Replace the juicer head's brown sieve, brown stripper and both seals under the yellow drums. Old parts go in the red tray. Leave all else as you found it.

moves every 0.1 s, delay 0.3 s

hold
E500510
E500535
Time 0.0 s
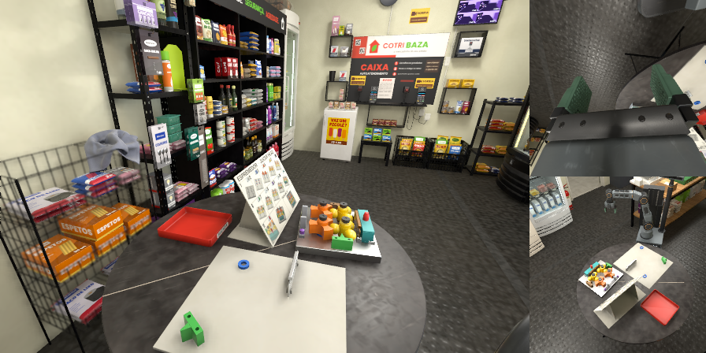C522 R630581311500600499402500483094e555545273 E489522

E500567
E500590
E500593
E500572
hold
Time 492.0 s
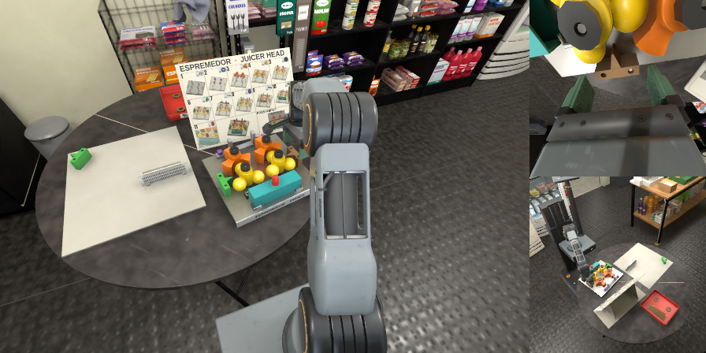C549 R531643409499600500454500589083e531558332 E480549

R501509500501500500495
R501507501
R500505501
R500504501500500500505
R500503501
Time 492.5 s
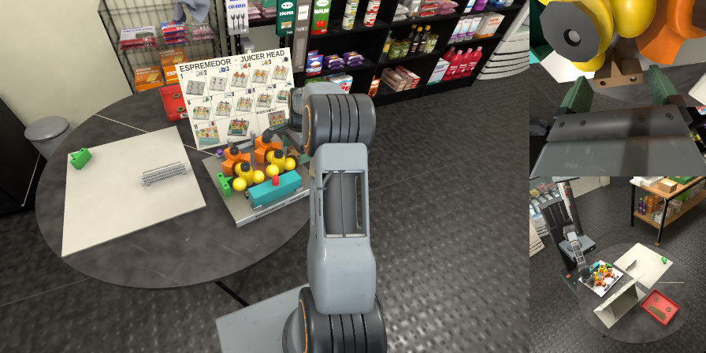C549 R531648409499600500454499589086e531559333 E480549

hold
hold
hold
hold
hold
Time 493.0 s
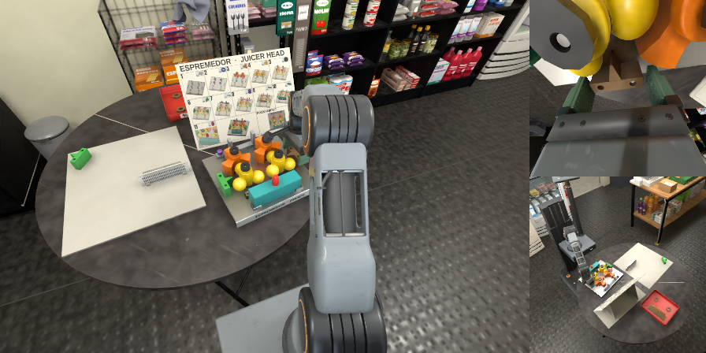C549 R531650410499600501454499589081e531560334 E480549

R500500500500500500460
R500500500500500500460
R500500500500500500460
R500500500500500500460
R500500500500500500460
R500500500500500500490
R500500500500500500490
R500500500500500500490
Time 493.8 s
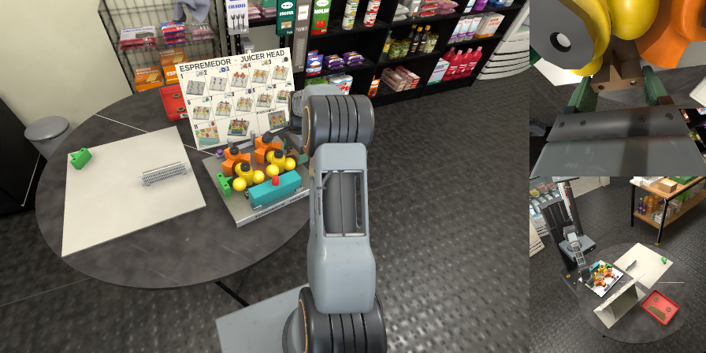C549 R531650410499600501454499589069e531560334 E480549

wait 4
R500499500
hold
R500498500
R500497499
R500497499
R499497499
R499498500
hold
R499499500
hold
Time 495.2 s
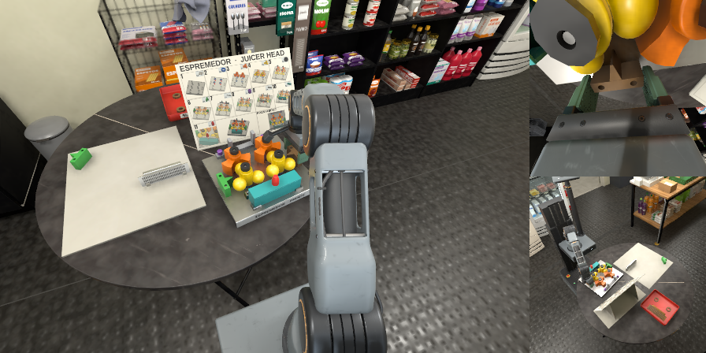C549 R531649409500600501454499589069e531559334 E480549

hold
R499497500
R499495499
R499492499
R499490499
R499489499
R498489499
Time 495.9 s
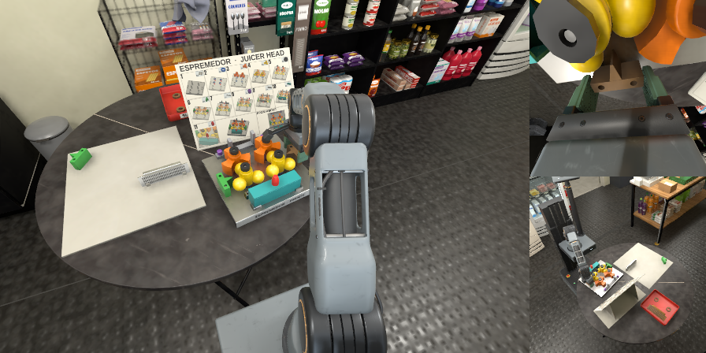C549 R531647409500600501454499589069e531559333 E480549

R498489499
R498488499
R499488500
R499489500
R501490500
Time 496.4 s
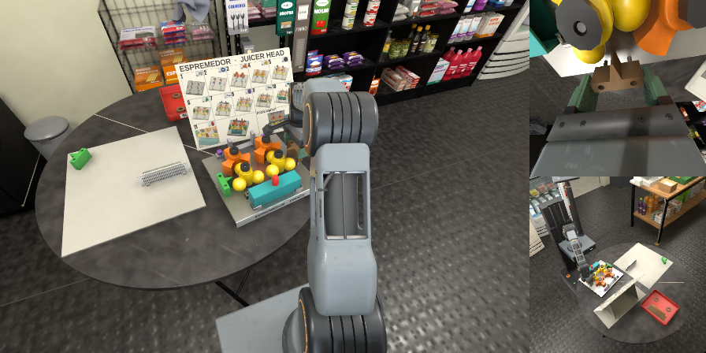C549 R531642409500600501454499589069e531557331 E480549

R501490500
R501491500
R501493501
R500494501
R500495501
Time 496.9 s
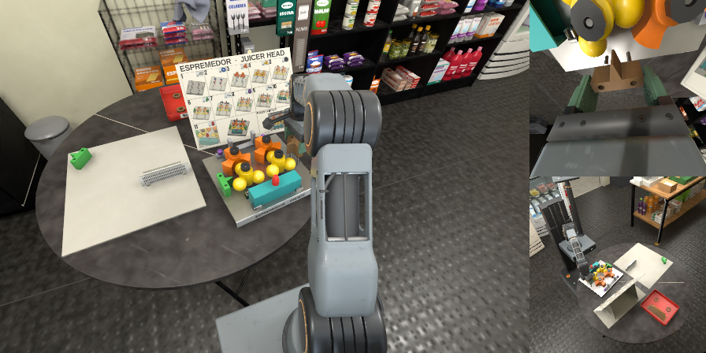C549 R531637409499600501454499589069e531556330 E480549

hold
R500499500
hold
hold
R503493498
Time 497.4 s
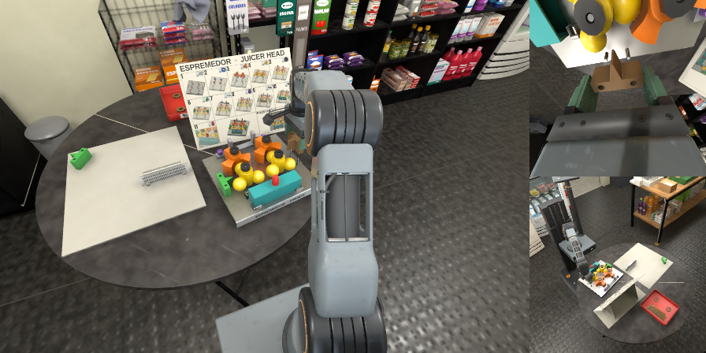C549 R531634409499600501454499589069e531555329 E480549

R506484495
R511474490
R517470486
R526474483
R533481480
R536486478
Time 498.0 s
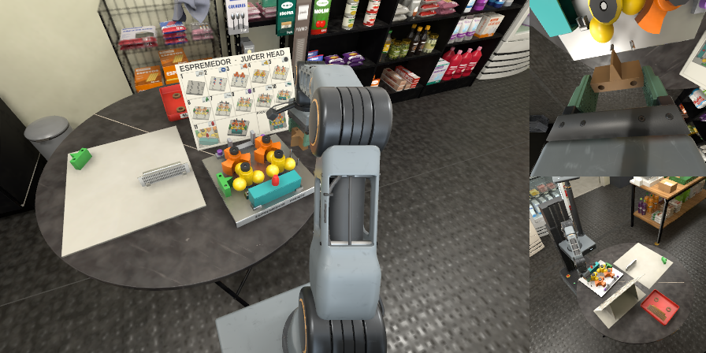C549 R534626406499600501454499589069e532552326 E480549

R537488476
R538490476
R538491476
R537491475
R536491473
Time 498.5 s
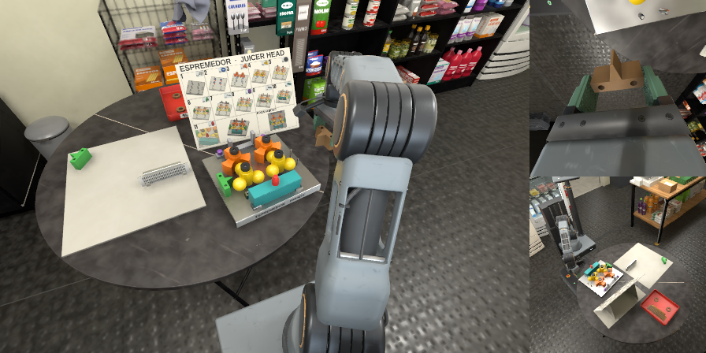C549 R552617395499600501454499589069e538545315 E480549

R536491474
R536490477
R537490478
R537491477
R533492478
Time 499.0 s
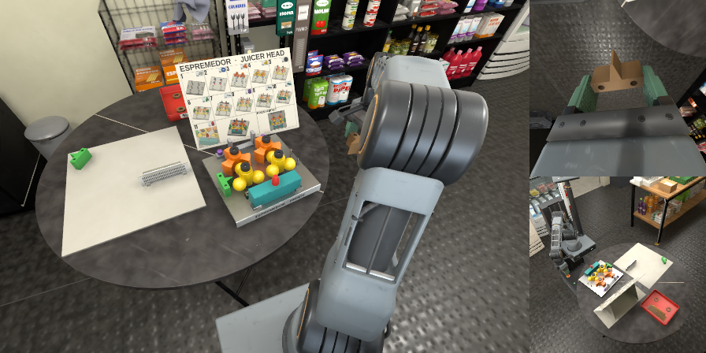C549 R571613382499600501454499589069e542540305 E480549

R527494481
R520495487
R515496492
R510497495
R505498497
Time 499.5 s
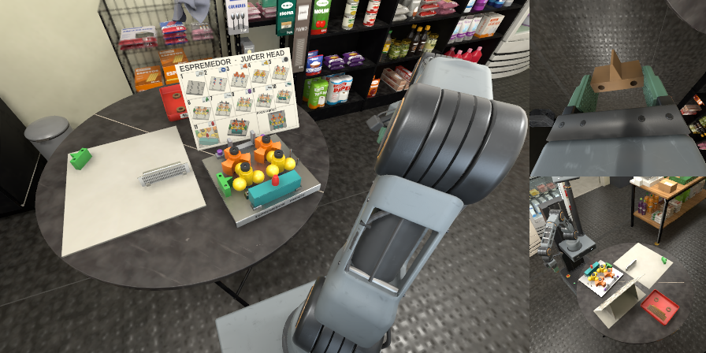C549 R588609370499600501454499589069e546539299 E480549

R502499498
hold
hold
hold
B500500501
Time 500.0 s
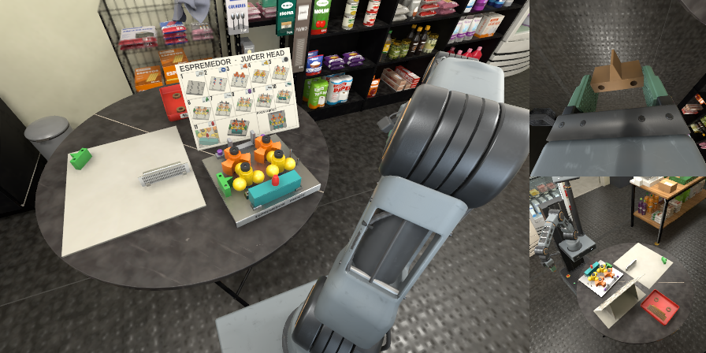C549 R592608368500600501454499589069e547538299 E480549

B500500505
B500500511
B500500519
B500500525
B500500530
B500500535
B500500541
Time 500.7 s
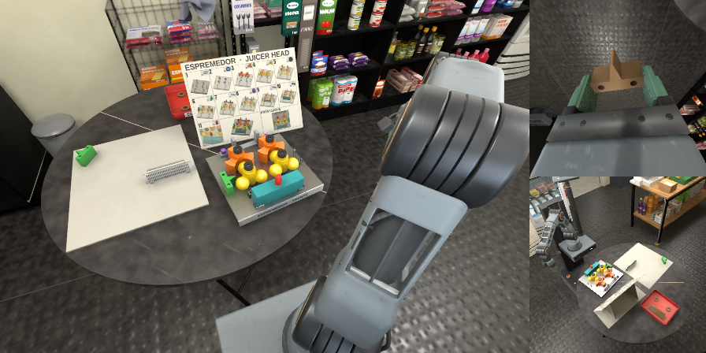C549 R592608368499600501454499589069e547538299 E480549

R499499501 B500500547
B500500552
B500500556
B500500561
B500500565
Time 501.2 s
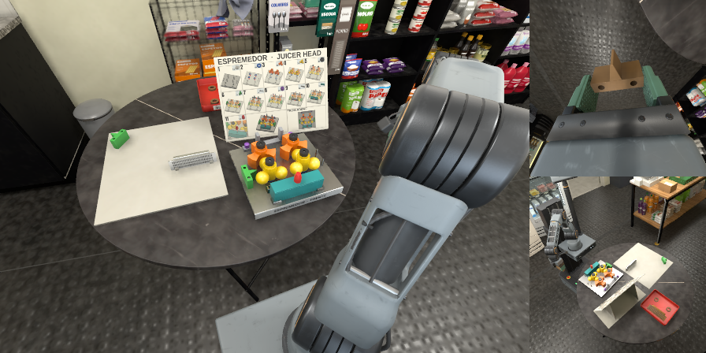C549 R592608368499600501454499589069e547538299 E480549

B500500569
B500500573
B500500577
R499500500 B500500579
B500500582
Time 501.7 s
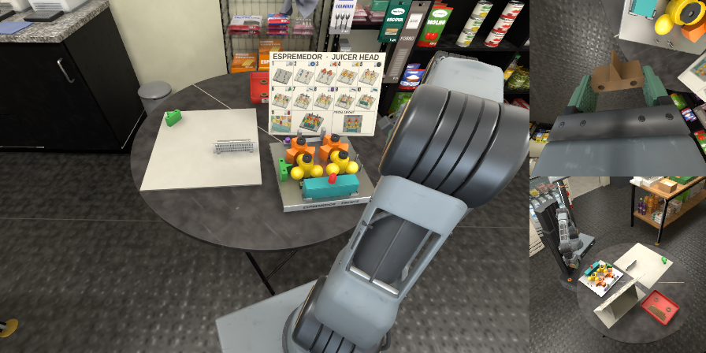C549 R591607369500600501454499589069e547538299 E480549

B500500584
B500500586
B500500587
B500500589
B500500590
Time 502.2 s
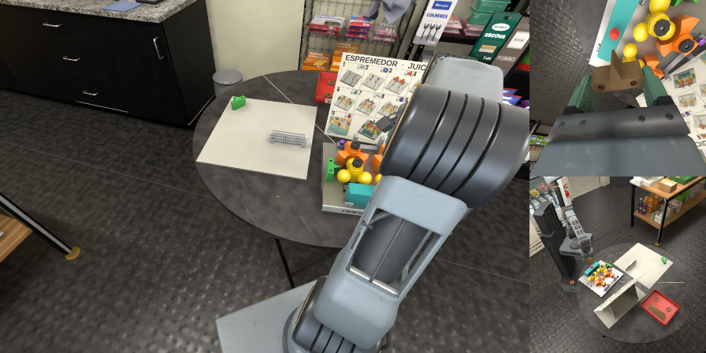C549 R591608369499600501454499589069e547538299 E480549

B500500590
B500500589
B500500588
B500500587
B500500585
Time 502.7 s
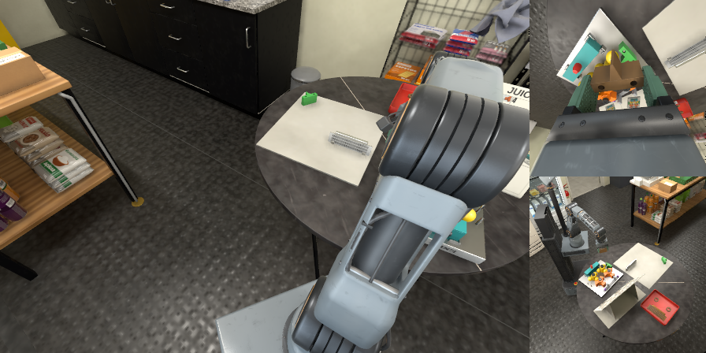C549 R591608369500600501454499589069e547538299 E480549

B500500583
B500500581
B500500578
B500500575
B500500571
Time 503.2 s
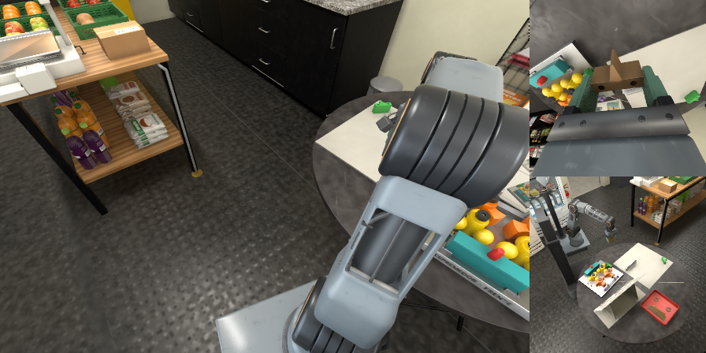C549 R591608369500600501454499589069e547538299 E480549

B500500567
B500500562
B500500558
R501500500 B500500553
B500500548
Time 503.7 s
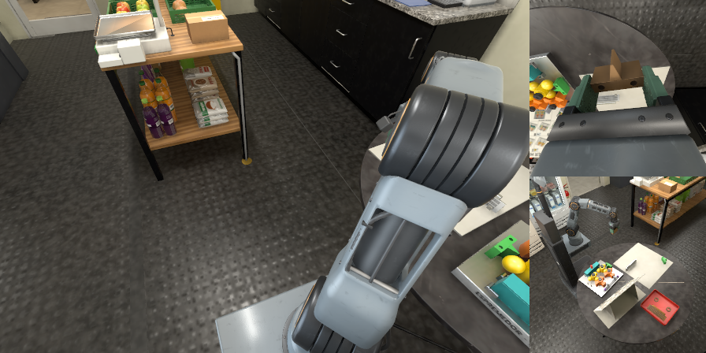C549 R591608369500600501454499589069e547538299 E480549

B500500542
B500500537
R500499499 B500500532
B500500526
B500500520
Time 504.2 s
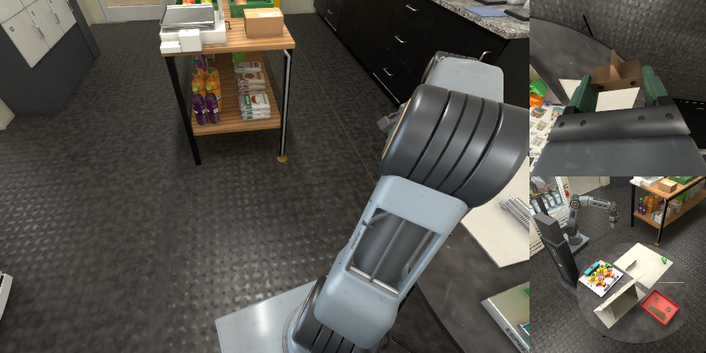C549 R591608369500600501454499589069e547538299 E480549

B500500513
R501500500 B500500507
hold
hold
hold
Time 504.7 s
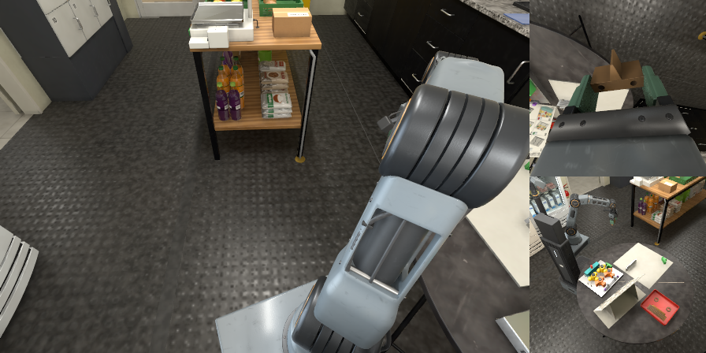C549 R592607368500600501454499589069e547538298 E480549

B501500499
B504500497
B509500494
B514500489
B518500485
B523500481
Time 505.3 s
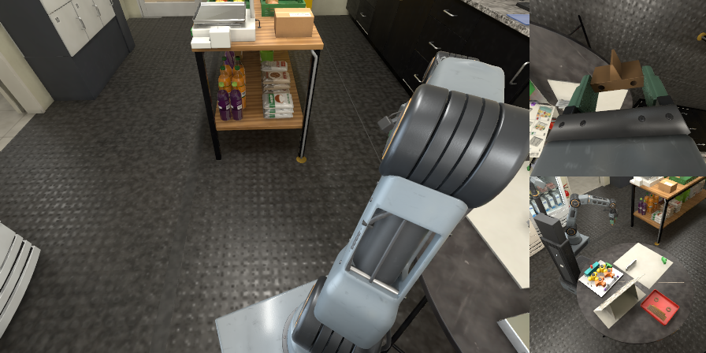C549 R592607368499600501454499589069e547538299 E480549

B528499478
B534499474
R501500500 B538499472
B542499470
B546499466
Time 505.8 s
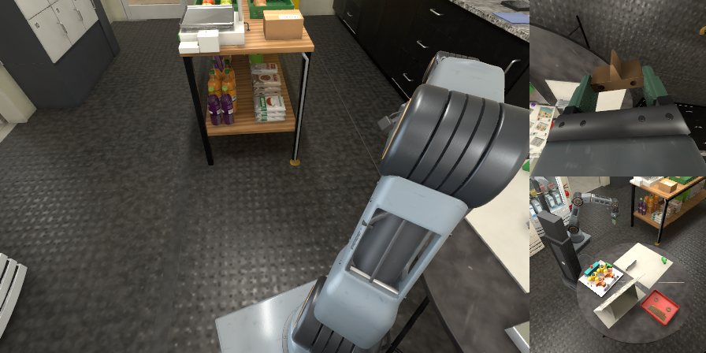C549 R592607368499600501454499589069e547538299 E480549

B550498463
B554498459
B557498457
B560497456
B564497453
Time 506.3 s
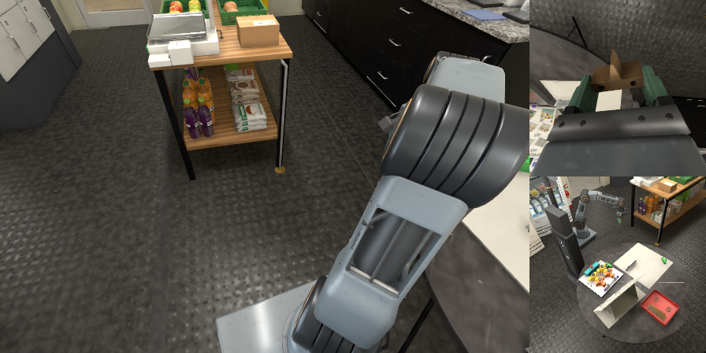C549 R592607368500600501454499589069e547538299 E480549

B567497451
B569497450
B570496447
B573496446
B575496446
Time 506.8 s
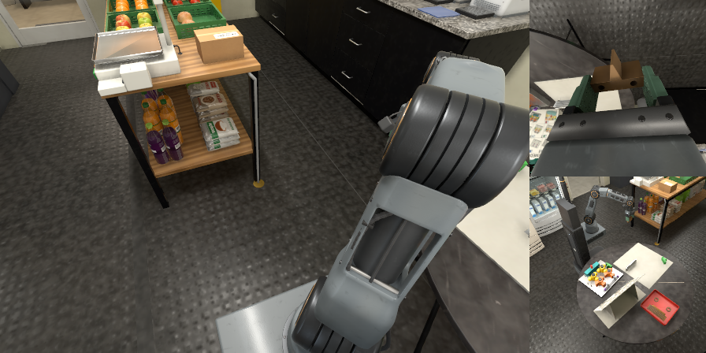C549 R592607368499600501454499589069e547538299 E480549

R500500500 B576496445
B576496443
B577496443
B577496443
B577495443
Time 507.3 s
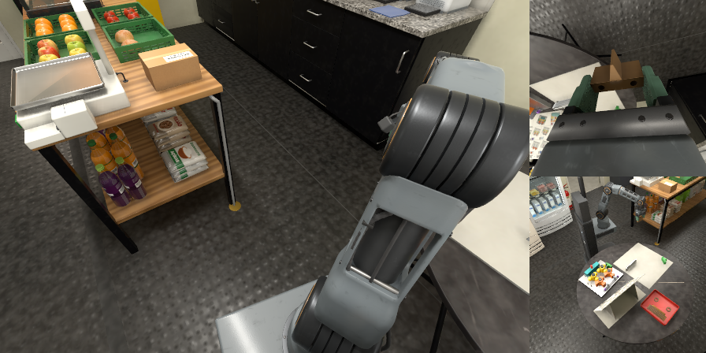C549 R592607368500600501454499589069e547538298 E480549

B577495443
B576496445
B575496447
B574496446
B572496446
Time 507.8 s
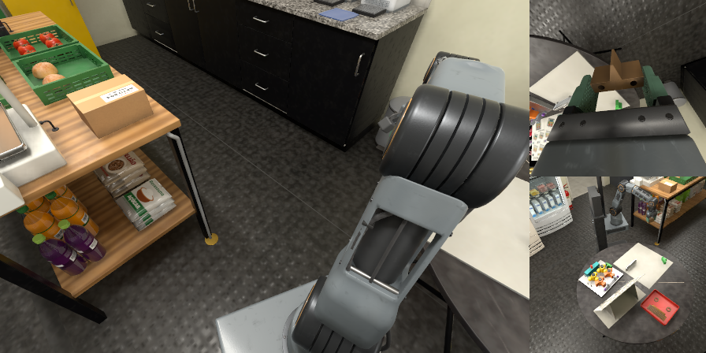C549 R592607368500600501454499589069e547538299 E480549

B570496449
B568496451
B566497453
B563497455
B559497456
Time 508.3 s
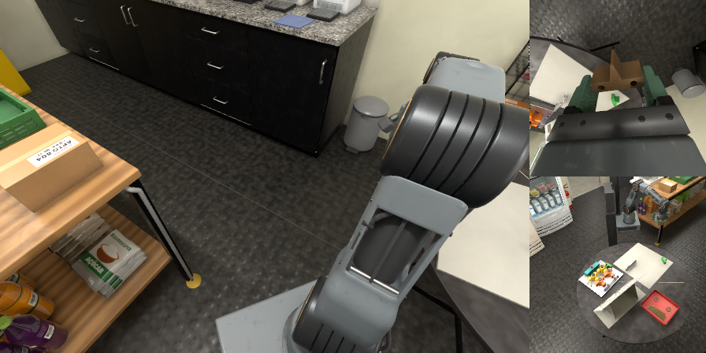C549 R592607368500600501454499589069e547538299 E480549

B555497458
B552497463
B549498466
B545498470
B540498473
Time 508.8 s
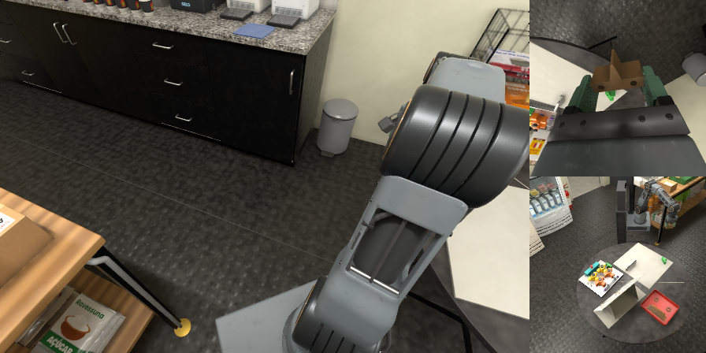C549 R592607368500600501454499589069e547538298 E480549

B536499476
B531499481
B527499484
R499499500 B522499486
B517499491
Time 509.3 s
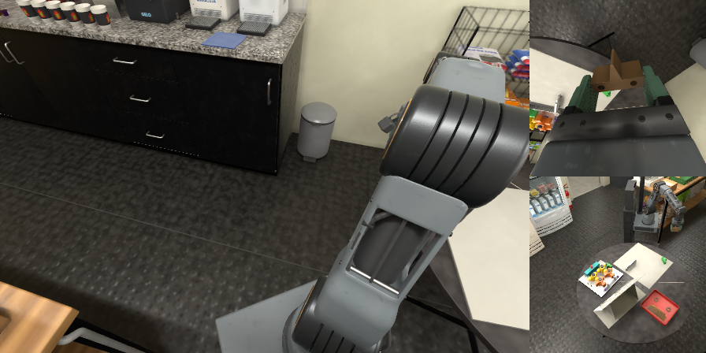C549 R592608368499600501454499589069e547538298 E480549

B512500494
B507500496
hold
hold
B500500500
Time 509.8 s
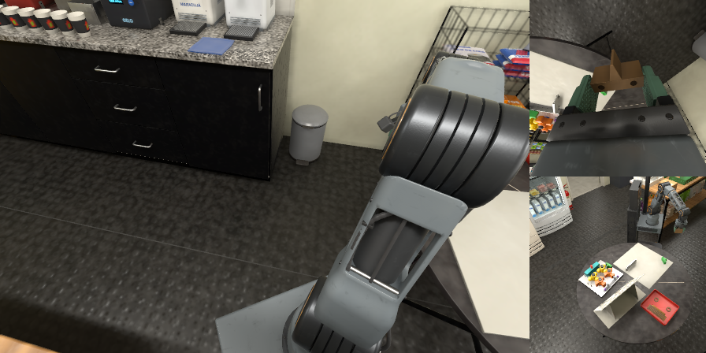C549 R592607368500600501454499589069e547538298 E480549

E488498
E461494
E428488
E401484
E391482
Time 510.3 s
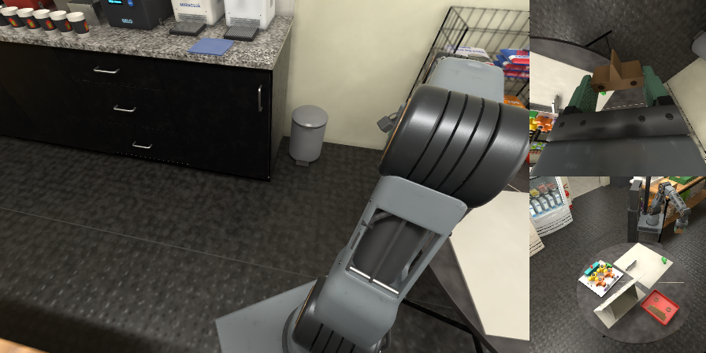C549 R591607369499600501453499588069e546538299 E480549

E401484
E430488
hold
hold
hold
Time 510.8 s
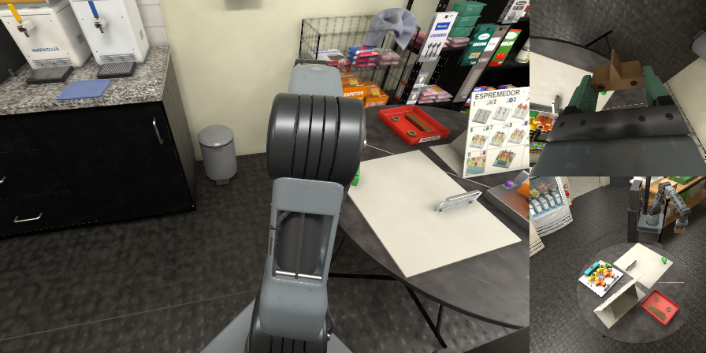C544 R521609393499600500419499558069e512540310 E453544

hold
hold
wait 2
B502500499
B505500496
B510500492
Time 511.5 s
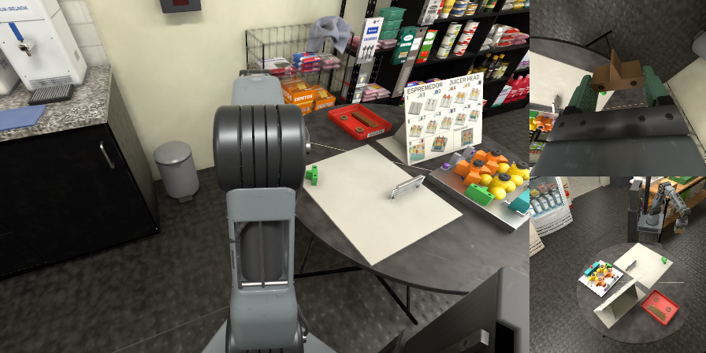C543 R499609393499600500412499547069e502540310 E446543

B515500488
B520500484
B525500481
B530499477
B535499474
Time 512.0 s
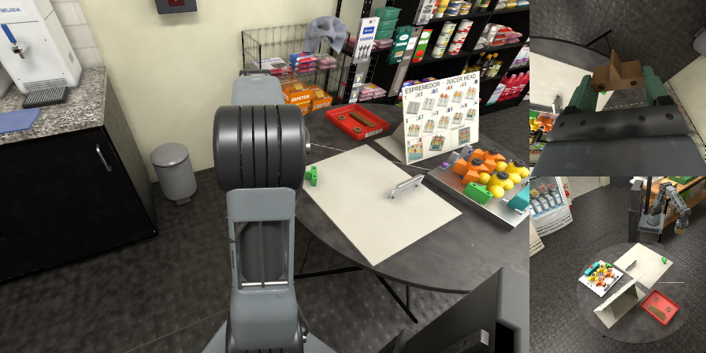C543 R499609393499600500412499547069e502540311 E446543

B539499471
B543499468
B547499462
R501500501 B551498458
B554498454
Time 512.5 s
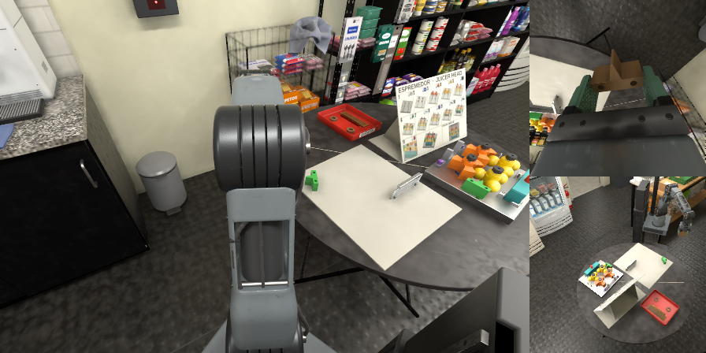C543 R499609393499600500412499547069e502540311 E446543

B558497452
B561497450
B564497448
B567497446
B569496443
